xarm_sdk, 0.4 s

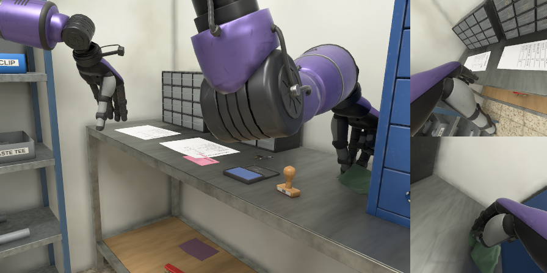R 622 -844 910, 0 -2 -100, 62 -79 2, 0, tips 28 75 214, 41 96 218, 10 95 217, -17 75 98, -38 73 89. L 764 -26 1007, 0 0 -100, -100 0 0, 168, tips 26 19 216, 37 -182 218, 7 -183 219, -22 -184 213, -49 -181 180. Camera -349 -502 1207, 97 11 -22, 11 -99 1
right.set_servo_cartesian([622.3, -843.6, 909.6, 179.0, 0.6, 38.1])
right.set_gripper_position(0)
right.move_thumb(27.8, 75.1, 214.4)
right.move_index(41.3, 96.4, 218.3)
right.move_middle(10.2, 94.6, 217.1)
right.move_ring(-17.2, 74.7, 97.9)
right.move_little(-38.4, 72.8, 88.6)
left.set_servo_cartesian([763.8, -25.6, 1007.0, 180.0, -0.1, -90.0])
left.set_gripper_position(850)
left.move_thumb(26.4, 18.6, 216.2)
left.move_index(36.8, -182.5, 218.3)
left.move_middle(7.0, -183.1, 219.2)
left.move_ring(-21.9, -183.9, 212.8)
left.move_little(-49.0, -180.8, 180.0)

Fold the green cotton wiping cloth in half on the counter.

right.set_servo_cartesian([622.0, -844.1, 926.8, 179.1, 0.6, 38.1])
right.move_thumb(28.7, 87.4, 210.4)
right.move_index(39.6, 88.9, 216.1)
right.move_middle(9.9, 89.1, 214.7)
right.move_ring(-17.5, 75.2, 97.6)
right.move_little(-37.6, 72.8, 88.5)
